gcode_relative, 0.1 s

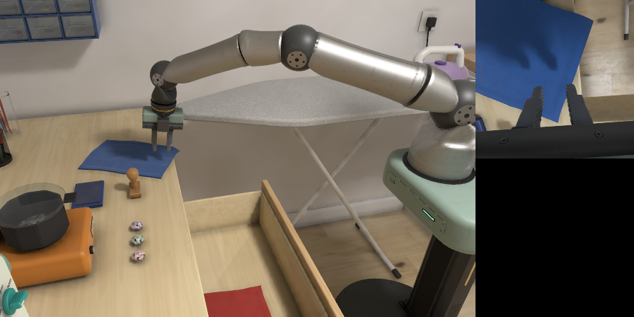R 694 -352 841, 13 -9 -99, -99 6 -13, 29. Base. Camera 725 653 1401, -22 -83 -52, -97 25 1

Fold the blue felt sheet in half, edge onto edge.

G91 G1 X-0.5 Y-2.0 Z-5.5 A1.0 B0.7 C-3.9 S28.9
